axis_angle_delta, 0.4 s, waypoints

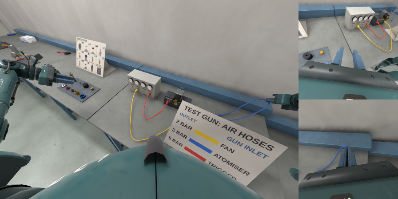R 514 -651 165, 69 -15 -71, -18 -98 4, 4. L 560 476 228, 44 -68 -59, -85 -53 -3, 29. Base. Head 3 47. Camera 109 4 571, 68 3 -73, 5 -100 0

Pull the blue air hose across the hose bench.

right position: -0.2 7.1 13.4; rotation: -0.90 0.24 0.38 5.2; gripper: 0.0
left position: 0.0 0.0 0.0
base: 0.0 0.0 0.0
head: 0.1 0.0
